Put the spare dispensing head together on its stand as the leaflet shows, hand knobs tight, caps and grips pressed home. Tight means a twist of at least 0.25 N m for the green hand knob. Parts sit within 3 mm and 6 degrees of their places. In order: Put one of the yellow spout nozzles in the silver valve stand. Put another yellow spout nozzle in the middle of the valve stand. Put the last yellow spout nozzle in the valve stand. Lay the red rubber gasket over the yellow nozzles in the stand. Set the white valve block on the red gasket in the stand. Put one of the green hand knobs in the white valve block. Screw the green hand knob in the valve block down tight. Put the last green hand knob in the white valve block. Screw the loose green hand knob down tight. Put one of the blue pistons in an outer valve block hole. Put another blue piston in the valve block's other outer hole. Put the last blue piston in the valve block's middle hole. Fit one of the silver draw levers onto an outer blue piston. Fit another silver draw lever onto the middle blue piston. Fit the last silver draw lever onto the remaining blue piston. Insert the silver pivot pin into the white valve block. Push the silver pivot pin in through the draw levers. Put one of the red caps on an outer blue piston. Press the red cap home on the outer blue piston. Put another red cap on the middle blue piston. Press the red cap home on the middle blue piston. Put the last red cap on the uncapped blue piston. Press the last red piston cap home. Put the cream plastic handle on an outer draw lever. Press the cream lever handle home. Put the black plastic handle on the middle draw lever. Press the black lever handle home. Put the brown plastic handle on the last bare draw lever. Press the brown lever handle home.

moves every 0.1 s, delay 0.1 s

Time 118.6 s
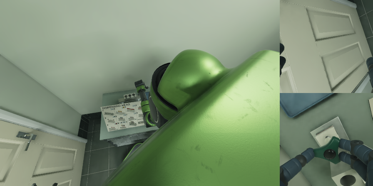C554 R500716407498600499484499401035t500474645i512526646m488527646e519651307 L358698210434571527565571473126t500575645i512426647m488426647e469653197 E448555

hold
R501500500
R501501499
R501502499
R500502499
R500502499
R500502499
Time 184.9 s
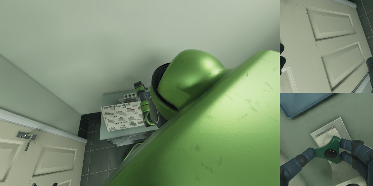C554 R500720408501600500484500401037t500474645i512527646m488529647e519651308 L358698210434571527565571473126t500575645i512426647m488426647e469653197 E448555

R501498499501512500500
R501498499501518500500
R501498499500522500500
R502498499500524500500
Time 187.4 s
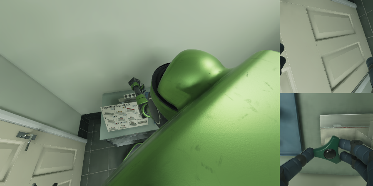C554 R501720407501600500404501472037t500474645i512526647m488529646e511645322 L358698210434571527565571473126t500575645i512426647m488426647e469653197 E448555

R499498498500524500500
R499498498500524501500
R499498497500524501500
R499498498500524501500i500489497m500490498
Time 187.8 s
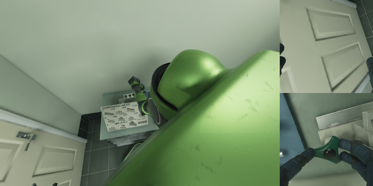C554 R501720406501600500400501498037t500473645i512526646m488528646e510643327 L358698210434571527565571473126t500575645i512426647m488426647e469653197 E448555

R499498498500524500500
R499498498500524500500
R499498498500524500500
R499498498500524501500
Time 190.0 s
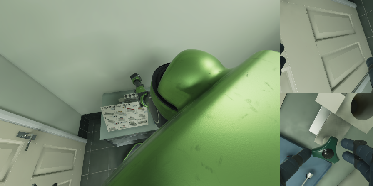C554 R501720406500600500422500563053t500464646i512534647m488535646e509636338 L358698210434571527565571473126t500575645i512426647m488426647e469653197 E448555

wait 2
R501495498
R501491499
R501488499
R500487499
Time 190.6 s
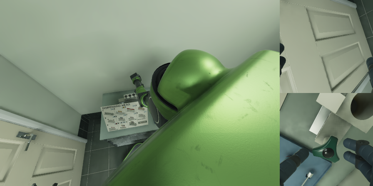C554 R501718406500600500422500563055t500463646i512535647m488535646e510637337 L358698210434571527565571473126t500575645i512426647m488426647e469653197 E448555

R501488499500494500500
R501490499500488500500
R501493499500481500500
R501496499500478500500
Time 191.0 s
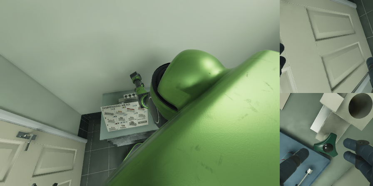C554 R501715406500600500418500557055t500463646i512535647m488535646e510638334 L358698210434571527565571473126t500575645i512426647m488426647e469653197 E448555

R501497500500476499500
R501499500500476499500
R500499500500476499500
R500499499500476500500
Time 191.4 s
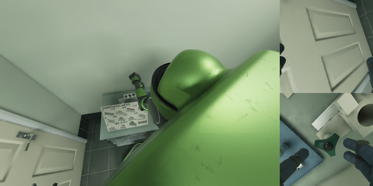C554 R501714406501600500406501533055t500463646i512535647m488535646e510640331 L358698210434571527565571473126t500575645i512426647m488426647e469653197 E448555

R500499499500476500500
R500499499500476500500
R500499499500476500500
R501499500500476500500
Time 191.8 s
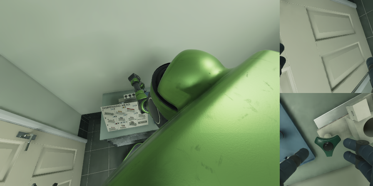C554 R501714406501600500400501506055t500463646i512535647m488535646e510643326 L358698210434571527565571473126t500575645i512426647m488426647e469653197 E448555

R501498500501476500500
R501499500501476500500
R500499500501476500500
R500500499500476500500
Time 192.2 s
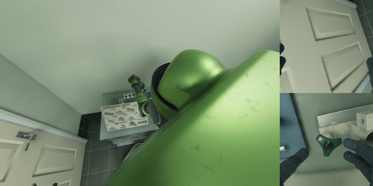C554 R501714406500600500402500479055t500463646i512535647m488535646e512645321 L358698210434571527565571473126t500575645i512426647m488426647e469653197 E448555

R500499500500476500500
R500499500500476500500
R500499500500476500500
R500499500501476500500
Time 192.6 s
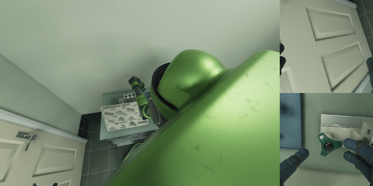C554 R501714407501600500412500453055t500463646i512535647m488535646e513647317 L358698210434571527565571473126t500575645i512426647m488426647e469653197 E448555

R500500500501476500500
R500500500501476500500
R501500499500476500500
R501499500500476500500
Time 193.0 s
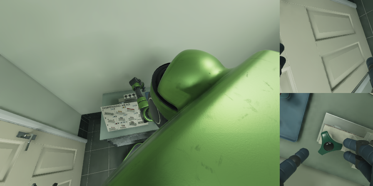C554 R501714407501600500428501431055t500463646i512535647m488535646e515649313 L358698210434571527565571473126t500575645i512426647m488426647e469653197 E448555

R500499500500476500500
R499499500500476500500
R499499500501476500500
R499499500501476500500
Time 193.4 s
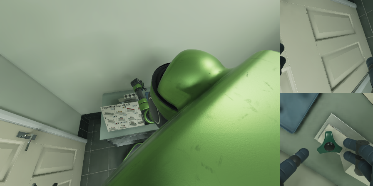C554 R500714408501600500449500414055t500463646i512535647m488535646e517650310 L358698210434571527565571473126t500575645i512426647m488426647e469653197 E448555

R499500499501476500500
R499501500500477500500
R500505499500480500500
R501507499500485501500
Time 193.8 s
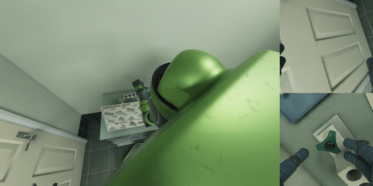C554 R500715408501600500474501404055t500463646i512535647m488535646e518651308 L358698210434571527565571473126t500575645i512426647m488426647e469653197 E448555

R501509498500491501500
R500509499
R499509499
R499509500
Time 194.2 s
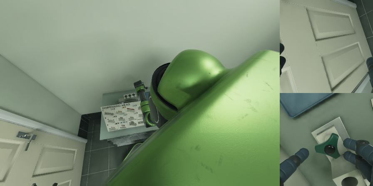C554 R500718408501600500484500401055t500463646i512535647m488535646e519651307 L358698210434571527565571473126t500575645i512426647m488426647e469653197 E448555

hold
hold
hold
R501500499t500504500i500496500m500496500
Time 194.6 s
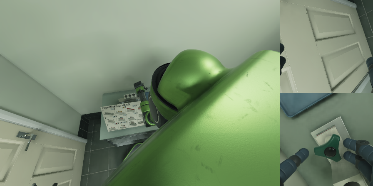C554 R499720408500600500484500401055t500463646i512535647m488535646e519651308 L358698210434571527565571473126t500575645i512426647m488426647e469653197 E448555

Rt500505500i500495500m500495500
Rt500505500i500495500
Rt500505500i500495500m500495500
Rt500505500i500495500m500500501
Rt500505500i500495500m500501500
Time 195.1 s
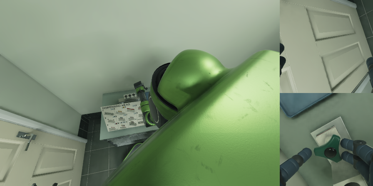C554 R500720408500600500484500401044t500469646i512529647m488531647e518651308 L358698210434571527565571473126t500575645i512426647m488426647e469653197 E448555

Rt500505500i500495500m500501500
Rt500505500i500500499
Rt500503499i500497499m500497499
Rt500508497i500492498m500492498
Rt500513495i500487497m500488497
Rt500514495i500486496m500488497
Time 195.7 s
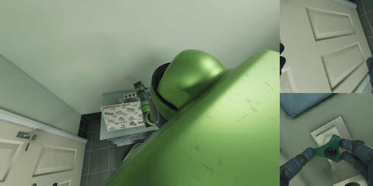C554 R500720408500600500484500401037t500474645i512527646m488530646e518651308 L358698210434571527565571473126t500575645i512426647m488426647e469653197 E448555

Rt500512496i500488497m500490498
Rt500509498i500490498m500492499
hold
R501498499500501500500
R501498499500504500500
R501498499500509500500
R501498499501515500500
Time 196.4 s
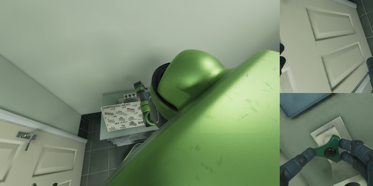C554 R500720408500600500480500402037t500474645i512527647m488530646e518651308 L358698210434571527565571473126t500575645i512426647m488426647e469653197 E448555

R502499499501520500500
R502499499501523500500
R502499499500524500500
R502498498500524500500
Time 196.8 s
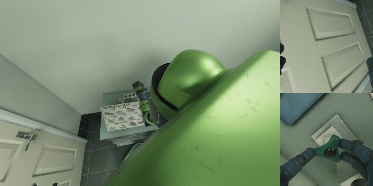C554 R500720408500600501458501409037t500474645i512526647m488530646e517650309 L358698210434571527565571473126t500575645i512426647m488426647e469653197 E448555

R502498498500524500500
R502499498500524500500
R502499498500524499500
R502498498500524499500
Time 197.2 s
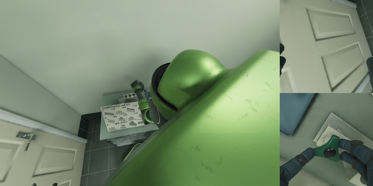C554 R500720407500600501435501424037t500474645i512526647m488530646e516649312 L358698210434571527565571473126t500575645i512426647m488426647e469653197 E448555

R501498497500524500500
R501499497500524500500
R501499498500524500500t500512497
R501499498500524500500t500513496i500490497m500492498
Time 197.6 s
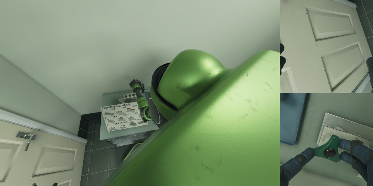C554 R501720407501600501417501444037t500473645i512526647m488529646e514648316 L358698210434571527565571473126t500575645i512426647m488426647e469653197 E448555

R501498498500522500500t500512497i500491498m500493499
R501498498500517500500t500511497i500492498
R501499498500511500500
Rt500512496i500491497m500492498
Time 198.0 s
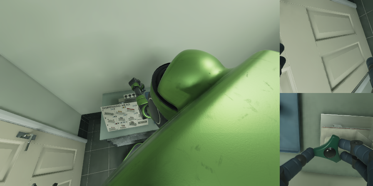C554 R501720407501600501407501463037t500473645i512526647m488530647e512646320 L358698210434571527565571473126t500575645i512426647m488426647e469653197 E448555

Rt500511497i500492498m500493499
hold
Rt500512497i500490498m500492499
Rt500514496i500489497m500491498
Rt500515495i500488496m500489497
R500498499500502500500
R500498499500506500500i500488497
